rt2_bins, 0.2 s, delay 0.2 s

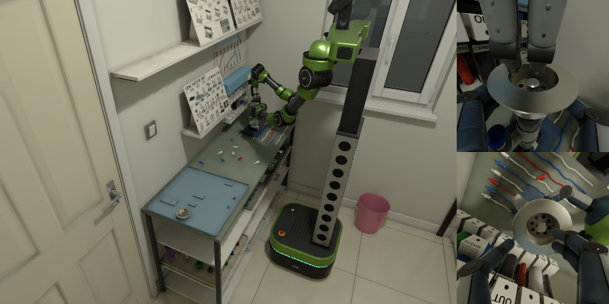R 608 -332 1060, -1 0 -100, -62 79 1, 59, tips 0 -39 146, 12 38 147, -12 38 147. L 585 -321 1000, 62 -74 -26, -76 -65 0, 69, tips 0 42 145, 12 -45 147, -12 -44 147. Base. Camera -169 1647 1980, 37 -74 -56, -89 -45 0

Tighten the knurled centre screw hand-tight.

0 132 127 128 128 128 155 134 128 128 128 128 128 128 128 128 128 128 128 128 128 128 128 145 128 128 128 128 128 128 128 128 128 128 128 128
